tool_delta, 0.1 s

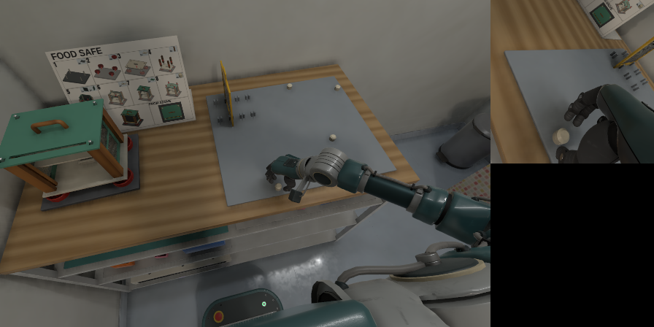R 107 661 342, 0 100 0, -74 0 67, 35, tips 15 22 124, 24 72 125, 6 72 125, -10 40 66, -22 39 60. Base. Head -13 58. Camera 704, 0 85 53, 100 0 0

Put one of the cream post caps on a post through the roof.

R499501509500500500499t500500500i500499500r500500500l501501499
